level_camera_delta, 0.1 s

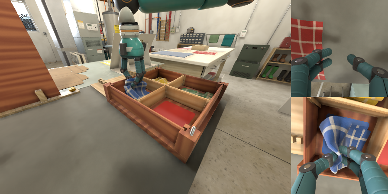R -47 149 352, 0 100 0, 87 0 -49, 0, tips 0 -10 146, 12 6 147, -12 5 147. L -334 135 -35, 0 100 0, 72 0 -69, 30, tips 0 24 145, 12 -23 147, -12 -23 146. Base. Head -45 32. Camera 247, 0 53 85, 100 0 0

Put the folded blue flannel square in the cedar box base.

R497503504500499500500t500521489i500484492m500484492 L500500500500500500499t500500500i500500500m500500500 B500500500
